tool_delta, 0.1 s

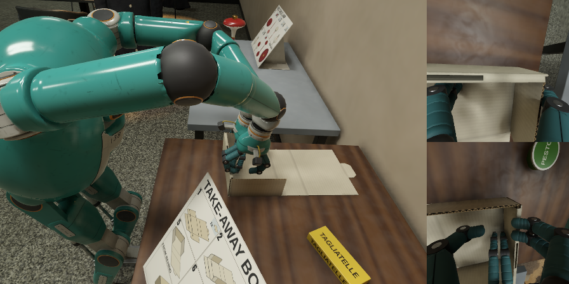R 108 566 570, -18 98 4, -98 -18 -5, 39, tips 0 -29 129, 12 28 128, -12 28 129. L 92 604 703, -20 97 16, -6 -18 98, 124, tips 0 71 146, 12 -70 147, -12 -71 146. Base. Camera 637, 3 63 78, 100 -5 0

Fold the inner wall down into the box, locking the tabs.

R502496519500500500501t500500500i500500503m500500502 L500503510495502499485t500500500i500498499m500516504 B500500500
